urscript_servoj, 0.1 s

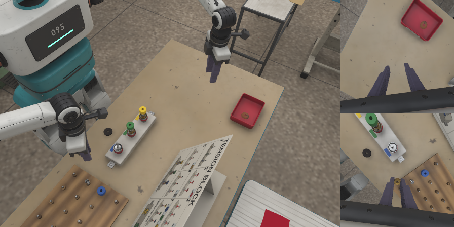R joints 112 46 -115 122 -81 75 23, 374 -184 98, 0 -1 -100, 75 -66 0, 18. L joints 107 49 -111 79 103 -85 75, 534 338 129, 0 0 -100, 73 -68 0, 44. Torso joints 377. Base. Camera 801 -361 915, -30 48 -83, 82 58 3
servoj([1.9571, 0.8057, -2.0031, 2.1322, -1.4176, 1.3168, 0.4020]) # right
rq_move(219) # right
servoj([1.8754, 0.8480, -1.9406, 1.3866, 1.7913, -1.4757, 1.3161]) # left
rq_move(168) # left
set_torso([0.377])
set_base([0.000, 0.000, 0.0000])

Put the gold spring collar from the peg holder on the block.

servoj([1.9431, 0.7070, -1.9619, 2.0650, -1.3831, 1.3188, 0.4322]) # right
rq_move(228) # right
servoj([1.8752, 0.8479, -1.9399, 1.3851, 1.7925, -1.4754, 1.3146]) # left
